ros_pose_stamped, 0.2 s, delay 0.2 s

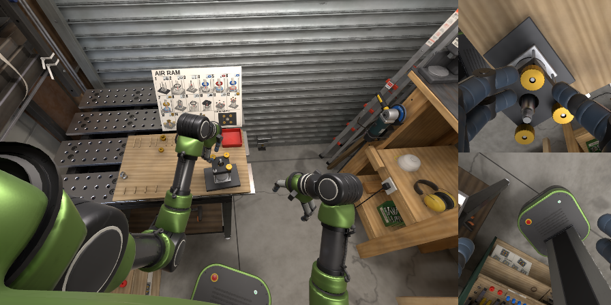R 402 -101 188, 0 0 -100, -49 -87 0, 109, tips 0 -64 146, 12 62 147, -12 63 147. L 516 214 178, 0 0 -100, 96 -27 0, 30, tips 0 24 145, 12 -23 147, -12 -23 147. Base. Camera 101 21 859, 53 16 -83, 29 -96 0
right_pose: {position: {x: 0.4018, y: -0.1009, z: 0.1877}, orientation: {x: -0.967, y: 0.256, z: -0.001, w: 0.002}}
right_gripper: {position: 0.1094}
right_thumb: {thumb_x: 0.0000, thumb_y: -0.0639, thumb_z: 0.1456}
right_index: {index_x: 0.0115, index_y: 0.0622, index_z: 0.1472}
right_middle: {middle_x: -0.0115, middle_y: 0.0629, middle_z: 0.1466}
left_pose: {position: {x: 0.5162, y: 0.2136, z: 0.1785}, orientation: {x: -0.798, y: -0.603, z: 0.000, w: 0.002}}
left_gripper: {position: 0.0298}
left_thumb: {thumb_x: 0.0000, thumb_y: 0.0241, thumb_z: 0.1454}
left_index: {index_x: 0.0115, index_y: -0.0225, index_z: 0.1468}
left_middle: {middle_x: -0.0115, middle_y: -0.0229, middle_z: 0.1466}
base: {forward: 0.0000, left: 0.0000, turn_left: 0.000}

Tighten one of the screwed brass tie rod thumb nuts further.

right_pose: {position: {x: 0.4017, y: -0.1011, z: 0.1877}, orientation: {x: -0.967, y: 0.256, z: -0.001, w: 0.002}}
right_gripper: {position: 0.1097}
right_thumb: {thumb_x: 0.0000, thumb_y: -0.0639, thumb_z: 0.1458}
right_index: {index_x: 0.0115, index_y: 0.0626, index_z: 0.1471}
right_middle: {middle_x: -0.0115, middle_y: 0.0626, middle_z: 0.1469}
left_pose: {position: {x: 0.5156, y: 0.2141, z: 0.1598}, orientation: {x: -0.798, y: -0.603, z: 0.000, w: 0.002}}
left_gripper: {position: 0.0299}
left_thumb: {thumb_x: 0.0000, thumb_y: 0.0234, thumb_z: 0.1456}
left_index: {index_x: 0.0115, index_y: -0.0226, index_z: 0.1468}
left_middle: {middle_x: -0.0115, middle_y: -0.0232, middle_z: 0.1466}
base: {forward: -0.0001, left: 0.0000, turn_left: 0.000}
